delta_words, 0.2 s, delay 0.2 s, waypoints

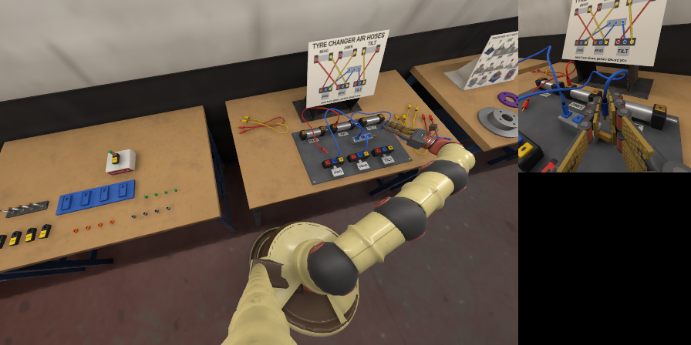R 681 744 610, -68 23 70, 72 2 69, 12. Base. Camera 866, -1 91 42, 100 1 0

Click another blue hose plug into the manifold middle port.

R left 1 down 10 away 6 tipaway 1 close 12 B500500500
